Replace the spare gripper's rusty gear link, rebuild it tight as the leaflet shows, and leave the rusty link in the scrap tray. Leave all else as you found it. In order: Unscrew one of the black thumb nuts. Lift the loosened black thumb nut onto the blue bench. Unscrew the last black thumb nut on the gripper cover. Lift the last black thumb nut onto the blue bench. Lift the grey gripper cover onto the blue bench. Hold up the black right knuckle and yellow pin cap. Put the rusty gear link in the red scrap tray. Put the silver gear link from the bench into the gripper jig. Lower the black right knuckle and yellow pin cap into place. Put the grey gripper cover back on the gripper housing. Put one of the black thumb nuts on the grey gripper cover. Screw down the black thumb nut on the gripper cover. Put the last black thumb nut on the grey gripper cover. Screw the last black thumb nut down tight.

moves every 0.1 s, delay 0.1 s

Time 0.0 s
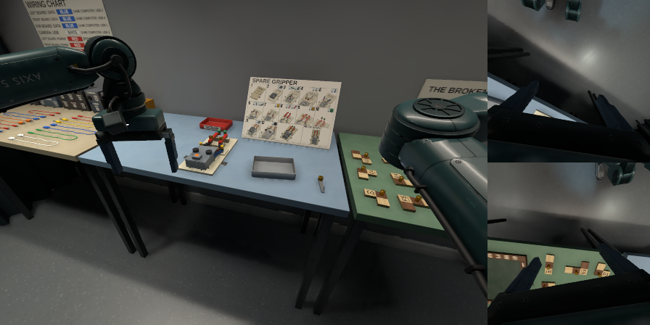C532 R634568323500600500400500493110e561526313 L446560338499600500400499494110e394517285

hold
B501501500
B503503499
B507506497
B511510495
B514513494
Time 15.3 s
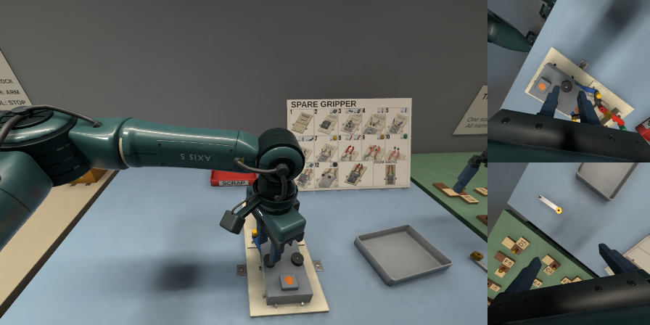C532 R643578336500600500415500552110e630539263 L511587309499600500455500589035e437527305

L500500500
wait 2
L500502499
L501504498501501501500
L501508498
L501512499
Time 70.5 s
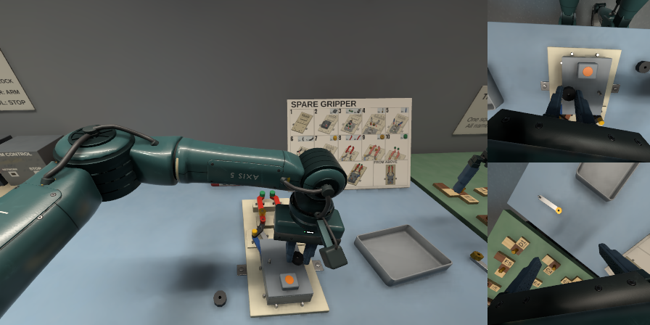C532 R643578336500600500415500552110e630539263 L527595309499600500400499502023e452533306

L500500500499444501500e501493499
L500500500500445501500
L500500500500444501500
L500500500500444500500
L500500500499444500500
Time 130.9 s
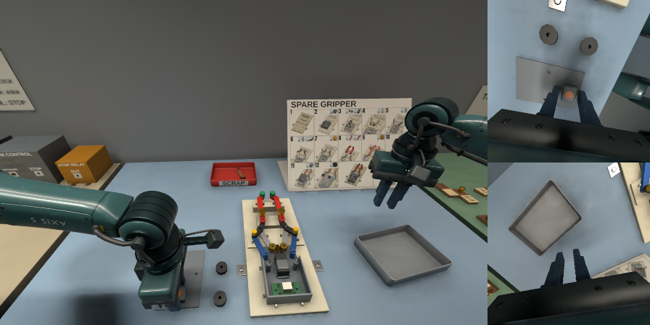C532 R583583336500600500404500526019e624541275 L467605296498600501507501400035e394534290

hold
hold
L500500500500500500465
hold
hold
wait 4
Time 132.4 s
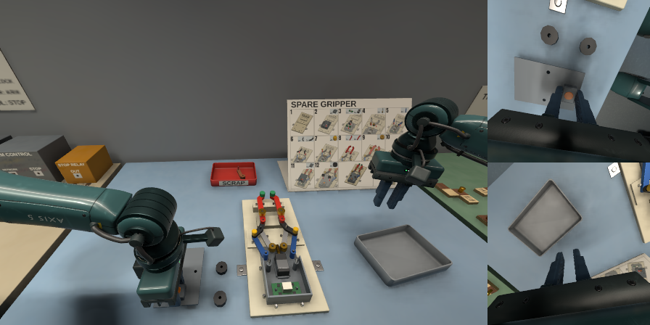C532 R583583336500600500404500526019e625541274 L466603296498600500507501400025e394533289

L505469500
L512474500
L526484501
L540494501e538490523
L552499501
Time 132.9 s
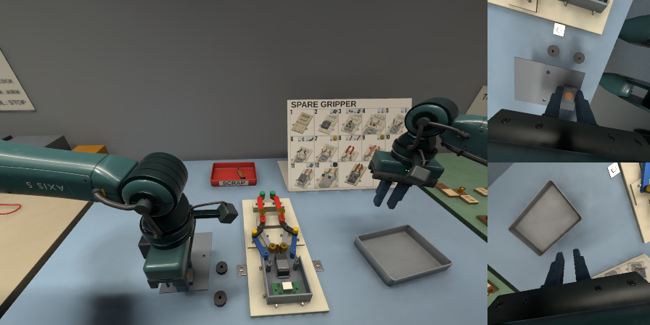C532 R583583336500600500404500526019e625541275 L475590297498600500507500400025e399526292

L558500501500501500500
L561500501
L560500501
L557500501
L549500501
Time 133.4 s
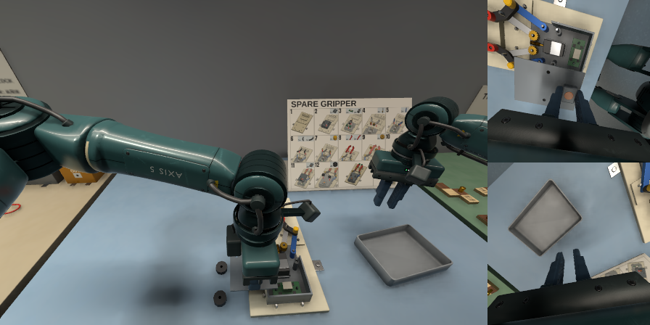C532 R583583336500600500404500526019e624541275 L507589297497600500506500400025e431524304

L534500501
L521500500
L509500501
L502500501
hold
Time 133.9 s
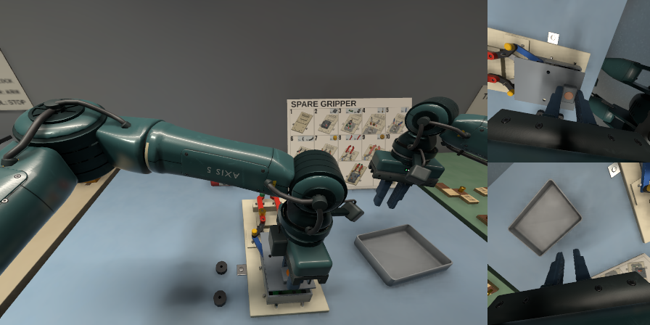C532 R583583336500600500404500526019e624541275 L520589298498600500506500400025e447525305

hold
L500501501
L500502501499500500500
L500505501
L500508501
L500509500
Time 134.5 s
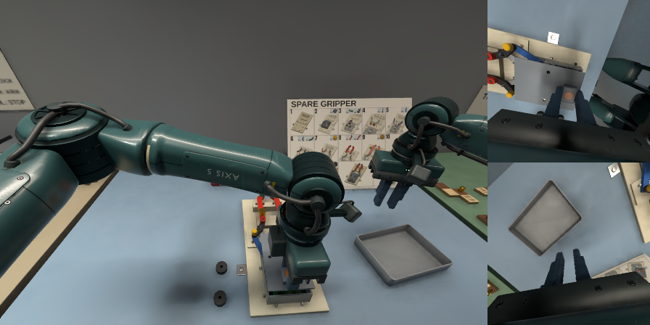C532 R583583336500600500404500526019e624541275 L520591298498600499506499400025e447526305

L500510500
L500508500
L500506500
hold
hold
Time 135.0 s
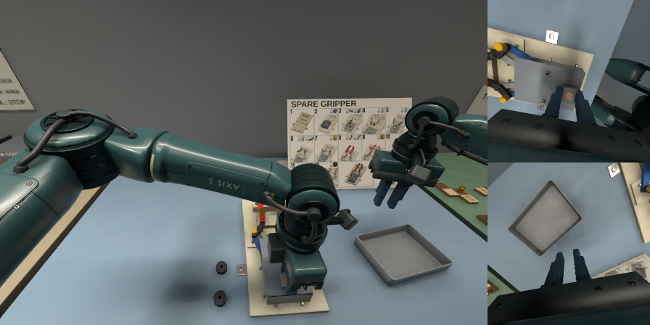C532 R583583336500600500404500526019e624541275 L520595298498600499506499400025e447528306

L500500500
hold
L500500500500500500510
L500500500500500500509
hold
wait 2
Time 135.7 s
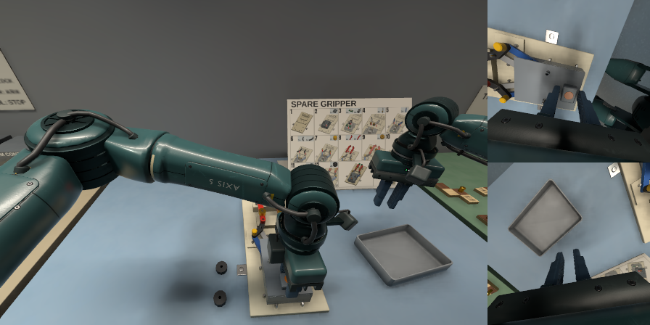C532 R583583336500600500404500526019e624541275 L520595298498600499506500400034e447528306

L500496500
L500491500
L499485500500498500500
L496481501500495500500
L488484505500485500500
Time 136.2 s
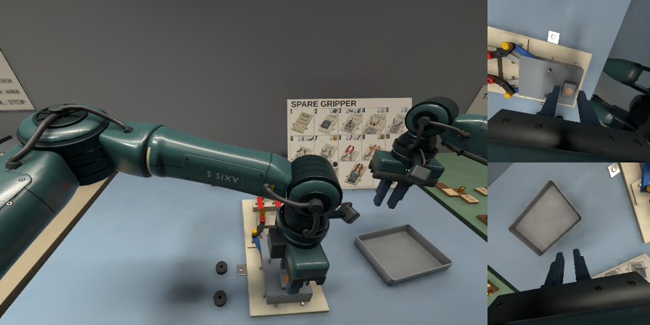C532 R583583336500600500404500526019e624541275 L520590298498600499509500400034e447526305

L478492509500474500500e477489498
L466497513500465500500
L457500516500461500500
L453501518500459500500
L453505518500459500500
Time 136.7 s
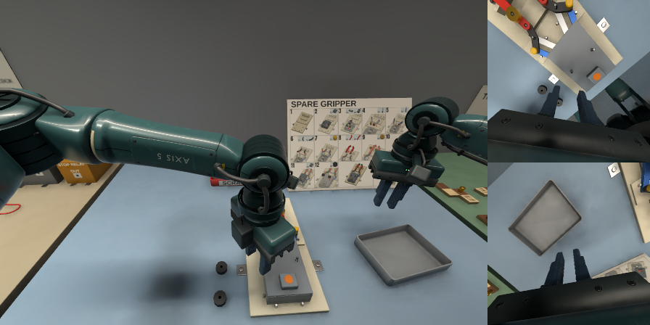C532 R583583336500600500404500526019e624541274 L503587304500600500562500421034e432522304

L462514514500463500500
L472522510500468501500
L484524505500480501500
L493522502500491500500
L498516501
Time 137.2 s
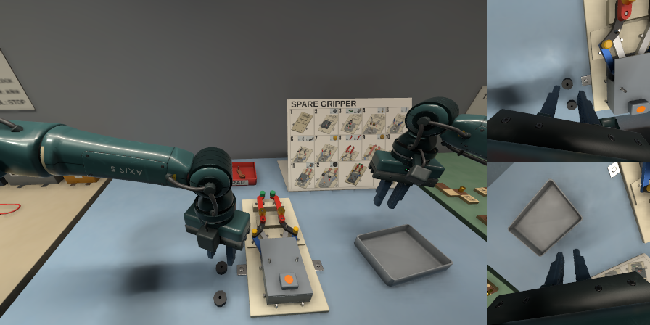C532 R583583336500600500404500526019e625541274 L487596310500600500594500466034e415524300

L500511501
hold
hold
hold
L499501500
L499502500501501501500
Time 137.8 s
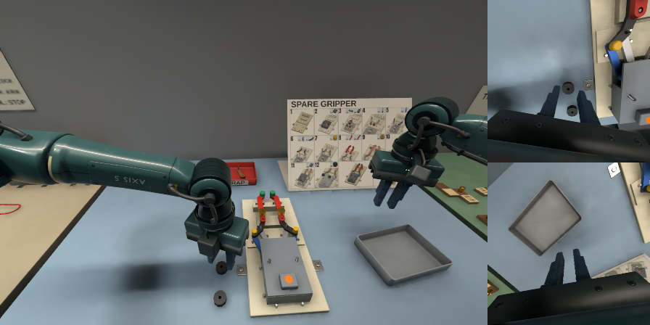C532 R583583336500600500404500526019e624541275 L487600310500600500594500467034e415527300

L499505500
L500508500
L500511500
L500511500
L500507500
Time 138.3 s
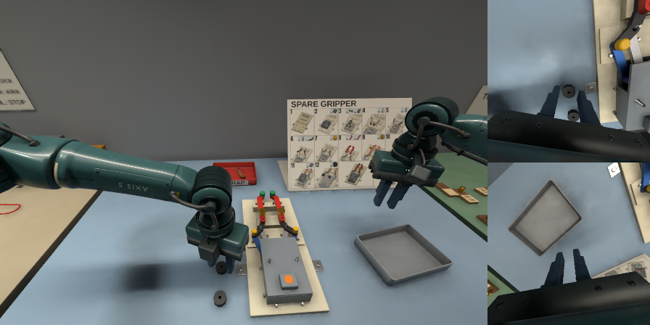C532 R583583336500600500404500526019e624541275 L487605310499600501594501466034e415529301

L500505500
hold
hold
hold
L500500500500500500466
hold
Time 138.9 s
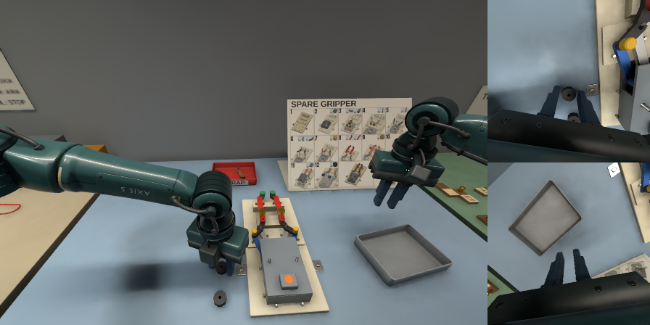C532 R583583336500600500404500526019e624541275 L487606310499600501594501466034e416530301

hold
hold
hold
hold
L500497500
L500493500
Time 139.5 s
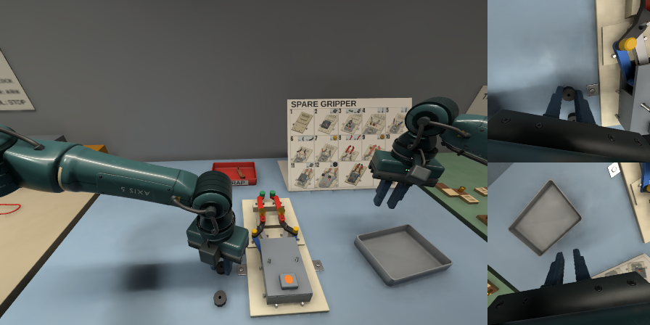C532 R583583336500600500404500526019e624541275 L487606310499600501594501466023e416530301

L500485500e499488498
L500475500
L504467500500494500500
L510464500499484500500
L521470499499470500500
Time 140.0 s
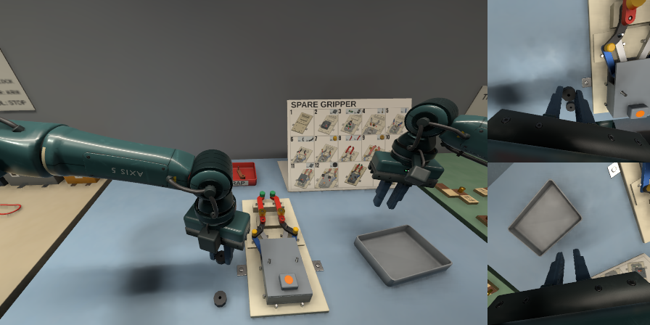C532 R583583336500600500404500526019e625541275 L488594310500600501596500473023e415524300

L535482498500457500500
L547491499500450500500
L556497499500448500500e556489506
L556500498500448500500e557491502
L551500497500447500500e552493498
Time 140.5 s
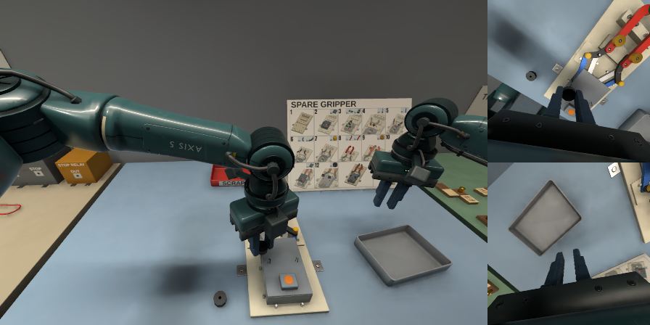C532 R583583336500600500404500526019e624541274 L511587310499600500584501555023e435516302

L540500498500452499500
L526500500500463499500
R500500500 L514500500500477499500
L505500500500491500500
L501500500500498500500
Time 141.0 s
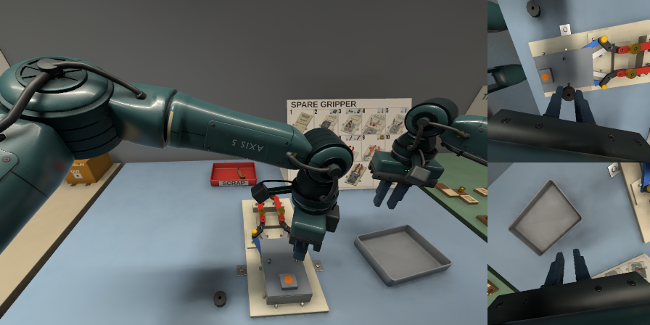C532 R583583336500600500404500526019e624541274 L527587309500600500533500594023e454514301

hold
hold
L499500500500496500500
L499500500500492500500
L499502500499490501500
L499505500499490501500
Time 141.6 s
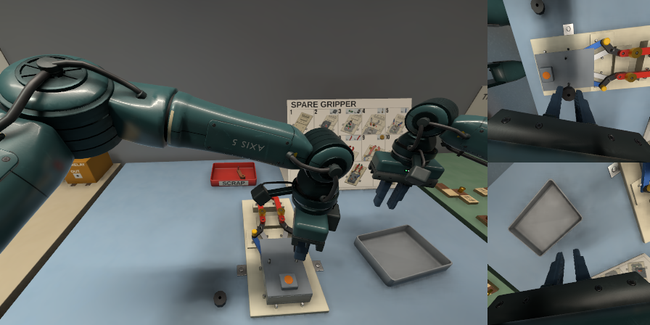C532 R583583336500600500404500526019e625541274 L527587309500600500527500596023e455513301

L499509500500493500500
L500512500
L500513500
L500513500
L500510500
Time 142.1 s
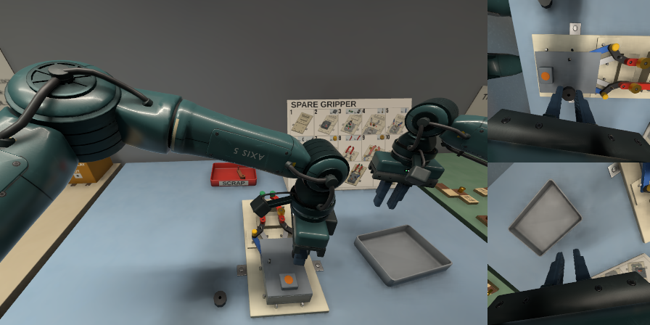C532 R583583336500600500404500526019e625541274 L527591309500600500515500599023e455515301

L500507500
hold
hold
hold
L500501500499523500500
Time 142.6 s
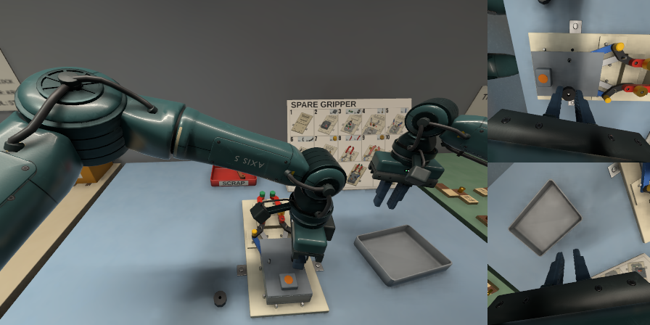C532 R583583336500600500404500526019e625541275 L527595309500600500515500599023e456516302

L500501500499547500500
L500501500499555500500
L500501500500556500500
L499501500500556499500
L499501500499556499500
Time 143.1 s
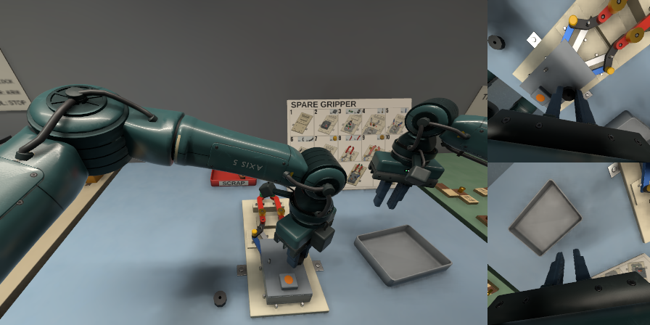C532 R583583336500600500404500526019e625541274 L527595309500600500585500553023e455521303

L500501500500557500500
L500501500500557499500
L500501500500556499500
L500501500500557499500
L500501500500556499500
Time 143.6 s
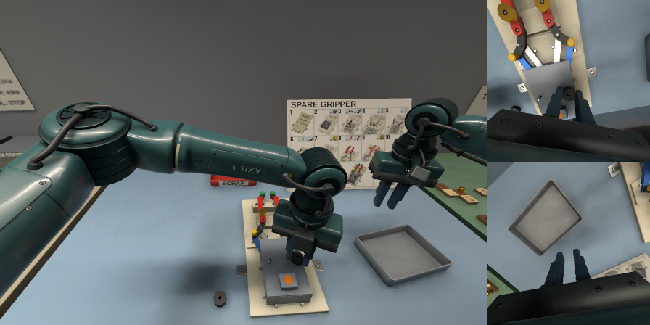C532 R583583336500600500404500526019e624541274 L527595309499600500588501452023e454526305

L500501500500556499500
L500501500499557499500
L500501500499557499500
L500501500499556498500
L500501500499557498500
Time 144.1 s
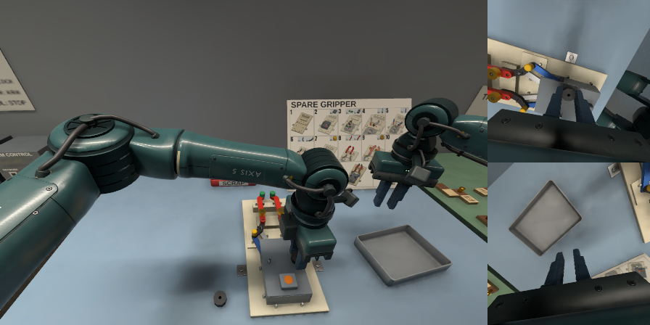C532 R583583336500600500404500526019e625541275 L527595309499600500502500400023e453530305

L499501500499557499500
L499501500499556499500
L500501500499557499500
L500501500500556499500
L500501500500556499500
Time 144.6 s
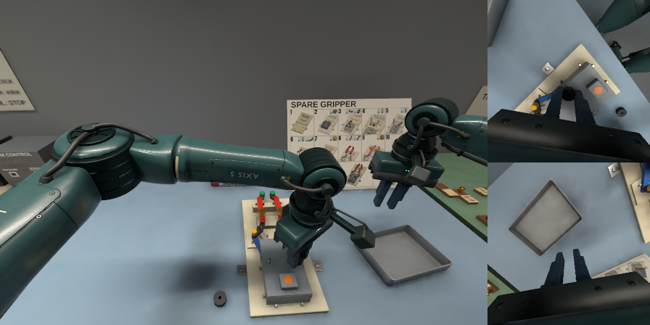C532 R583583336500600500404500526019e625541274 L527595309499600500414499449023e452533306

L500501500500556499500
L500500500500556499500
L500500500499557499500
L500500500499556499500
L500501500500555499500
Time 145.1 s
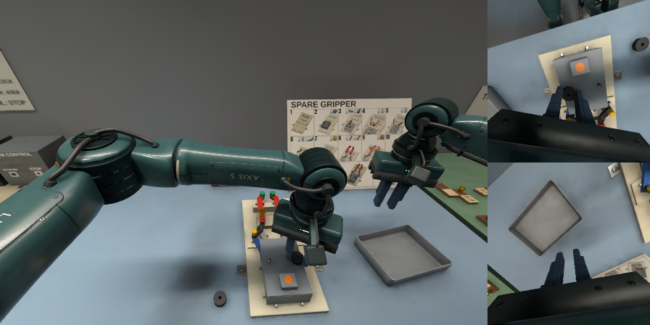C532 R583583336500600500404500526019e625541274 L527595309499600500409499541023e452535306

L500501500499556498500
L500500500499553499500
L500500500499533499500
hold
hold
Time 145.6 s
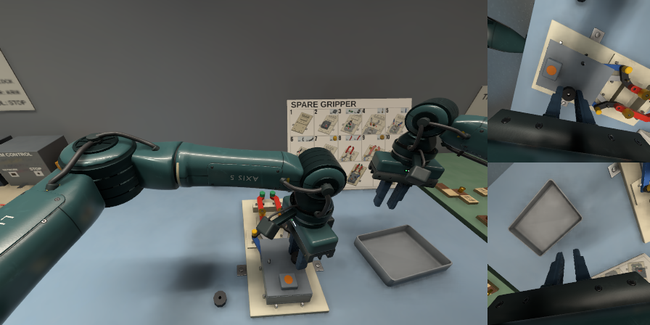C532 R583583336500600500404500526019e625541274 L527595309499600500477500597023e452536306

hold
L500500500500500500510
L500500500500500500507
hold
hold
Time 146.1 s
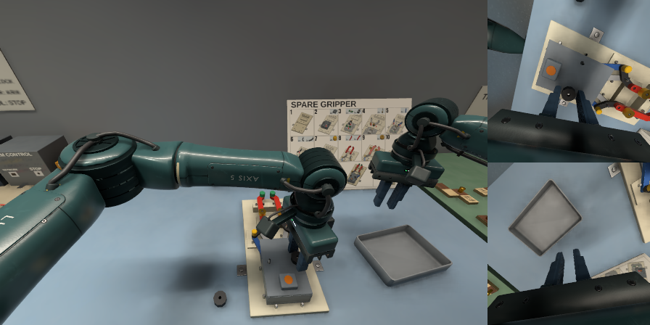C532 R583583336500600500404500526019e625541274 L527595309499600500477500597030e452536306

L500500500499487500500
L500500500500465500500
L500500500500450500500e499495500
L500500500500445500500
L500501500500444501500
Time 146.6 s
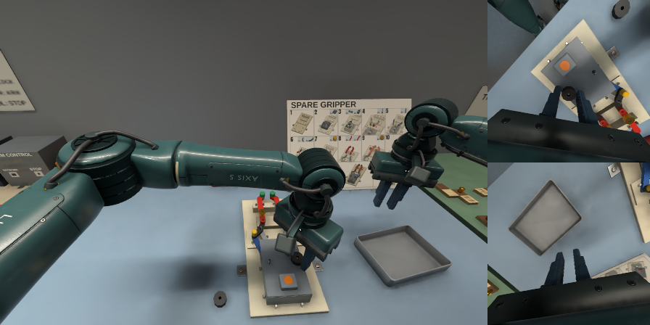C532 R583584336500600500404500526019e625541274 L527595309500600499429500570030e452536306

L500501500500444501500
L500500500500444501500
L500500500500444500500
L500500500500444500500
L500500500500445501500
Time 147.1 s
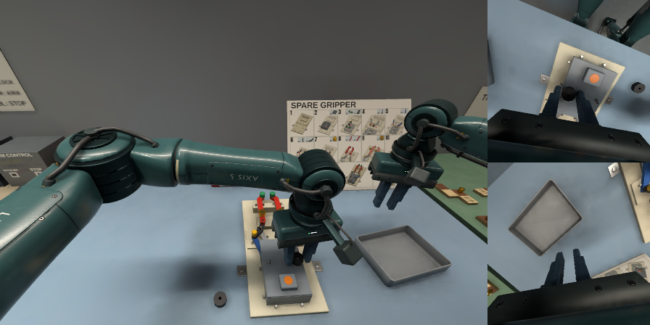C532 R583584336500600500404500526019e625541274 L527596309500600500402499483030e452534306

L500500500500444501500e501494499
L500500500500444500500
L500499500500445500500
L500499500499444501500
L500500500500444501500
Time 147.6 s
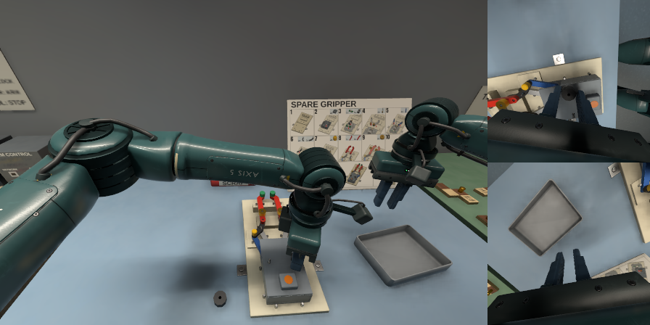C532 R583583336500600500404500526019e625541274 L527595309500600500466500406030e452531305

L500501500500445501500
L500500499500444500500
L500500500500444500500e501489498
L500500501500444501500
L500500500500445501500
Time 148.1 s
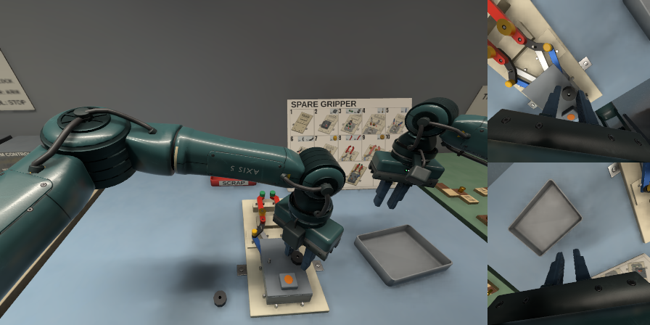C532 R583583336500600500404500526019e625541274 L527595309500600499566500425030e453527305

L500500500500444501500
L500500500500444501500
L500499500500445500500
L500500500500444500500
L499500501500444501500
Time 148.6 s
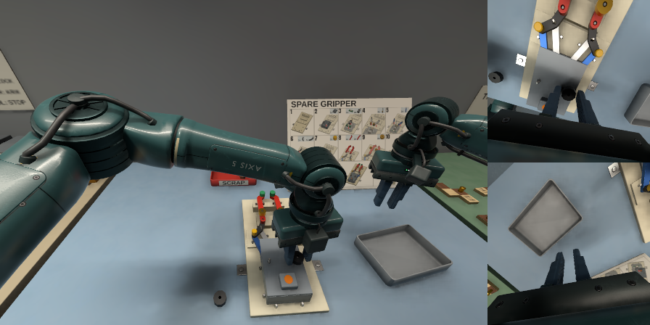C532 R583583336500600500404500526019e624541274 L527595309500600500598500520030e454523304

L500500500499444501500
L500500500500458501500
L500500500500479500500
L500500500
L500500500
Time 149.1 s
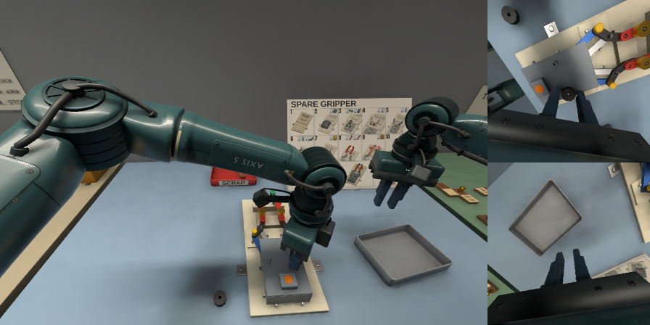C532 R583583336500600500404500526019e624541275 L527595309500600500552501585030e455519303

hold
L500500500500500500470
hold
hold
hold
L500500500500513500500
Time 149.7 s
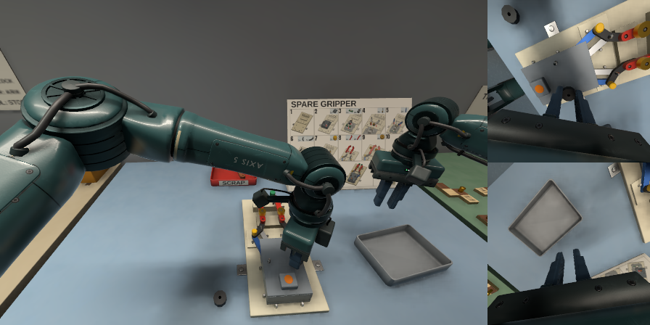C532 R583583336500600500404500526019e624541274 L527595309500600499552501585023e455519303

L500500500500535500500
L500500500500550500500
L500500500500555499500
L500500500500556499500
L500500500500556499500
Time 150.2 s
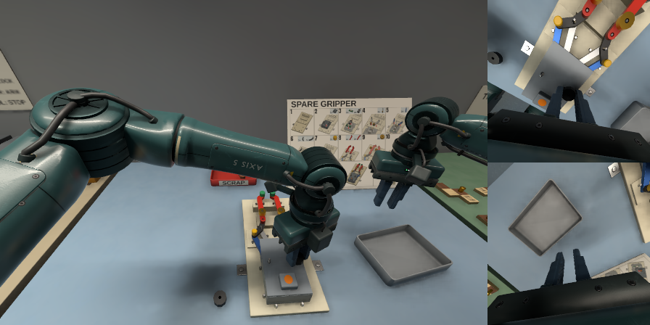C532 R583583336500600500404500526019e624541274 L527595309499600499594501535023e454522304

L500500500500556499500
L500500500500556499500
L500500500499556499500
L500501500499556499500
L500501500499556499500
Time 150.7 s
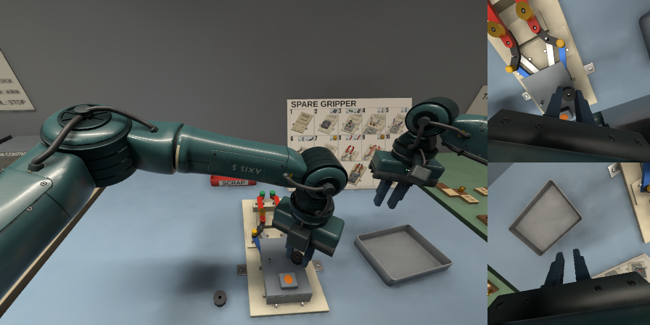C532 R583583336500600500404500526019e624541275 L527594309499600500577501436023e454527305

L500501499499556498500
L499500500499556498500
L499500500499557499500
L500501500499555500500
L500501500500555500500
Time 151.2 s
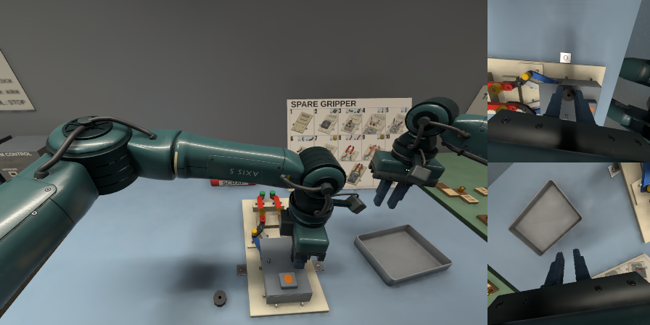C532 R583583336500600500404500526019e624541274 L527594309500600500480500402023e452531305

L499500500499556499500
L499500500499556499500
L500501500499556499500
L500501500500557500500
L500501500500556499500
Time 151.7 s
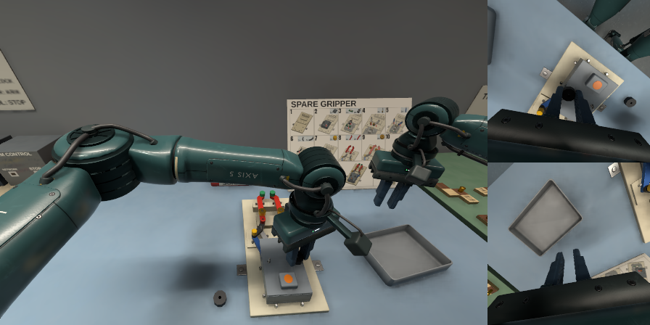C532 R583583336500600500404500526019e624541275 L527595309500600500405499469023e452534306

L500500500500556499500e499499500
L500500500499555499500
L500500500499557499500
L500500500500556499500
L500501500500556499500
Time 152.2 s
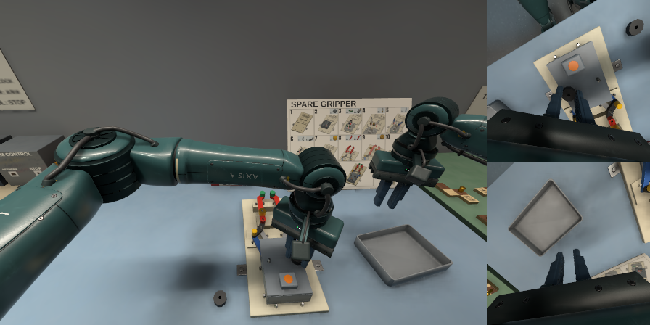C532 R583583336500600500404500526019e624541275 L527595309499600500426500567023e452534306

L500500500500544499500
L500500500499521499500
hold
hold
L500501500500500500510
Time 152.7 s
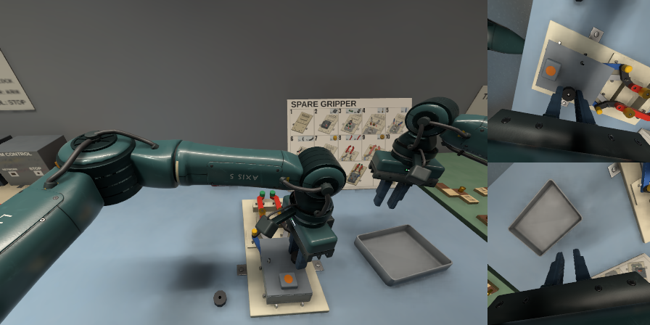C532 R583583336500600500404500526019e625541274 L527595309499600500478500597023e452536306

L500501500500500500507
hold
hold
L500500499499496499500
L500500500500477500500
